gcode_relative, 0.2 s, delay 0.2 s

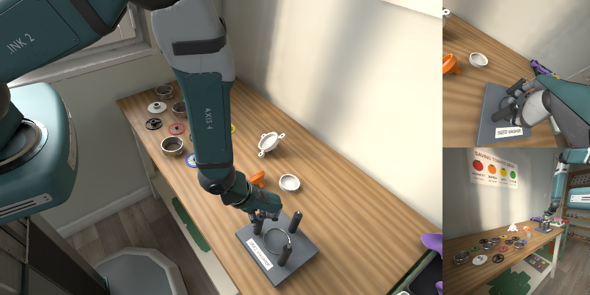R 499 -181 105, 0 0 -100, 91 -41 0, 7, tips 3 31 124, 27 62 125, 7 45 69. Camera 259 -436 718, 30 62 -72, 90 -43 0

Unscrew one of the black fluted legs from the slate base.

G91 G1 X0.0 Y0.0 Z0.0 A0.0 B0.0 C0.0 S14.2
M100 (thumb) 4.2 1.7 0.1
M100 (index) -3.2 -1.2 0.1
